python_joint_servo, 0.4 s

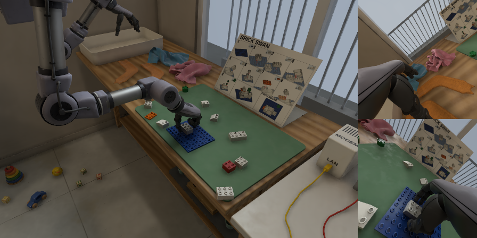R joints -20 7 108 4 -50 4, 363 -309 38, 0 0 -100, 100 -2 0, 48, tips 15 16 124, 23 78 125, 5 78 125, -11 40 66, -27 38 60. L joints -1 3 135 3 -97 3, 414 279 262, 0 0 -100, -100 0 0, 96, tips 15 12 123, 26 -105 124, 5 -106 125, -16 -106 122, -40 -102 103. Torso joints 545. Base. Camera -88 -905 631, 46 66 -60, 82 -57 -1
right.servo_j([-0.356, 0.129, 1.877, 0.073, -0.878, 0.078])
right.gripper.move(0.048)
right.move_thumb(0.015, 0.016, 0.124)
right.move_index(0.023, 0.078, 0.125)
right.move_middle(0.005, 0.078, 0.125)
right.move_ring(-0.011, 0.040, 0.066)
right.move_little(-0.027, 0.038, 0.060)
left.servo_j([-0.016, 0.059, 2.355, 0.046, -1.692, 0.045])
left.gripper.move(0.096)
left.move_thumb(0.015, 0.012, 0.123)
left.move_index(0.026, -0.105, 0.124)
left.move_middle(0.005, -0.106, 0.125)
left.move_ring(-0.016, -0.106, 0.122)
left.move_little(-0.040, -0.102, 0.103)
torso.move(0.545)
base.move(0.000, 0.000, 0.000)

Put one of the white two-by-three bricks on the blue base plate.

right.servo_j([-0.358, 0.132, 1.874, 0.075, -0.874, 0.079])
right.gripper.move(0.035)
right.move_thumb(0.015, 0.022, 0.124)
right.move_index(0.023, 0.071, 0.125)
right.move_middle(0.005, 0.070, 0.125)
right.move_ring(-0.011, 0.040, 0.065)
right.move_little(-0.027, 0.038, 0.059)
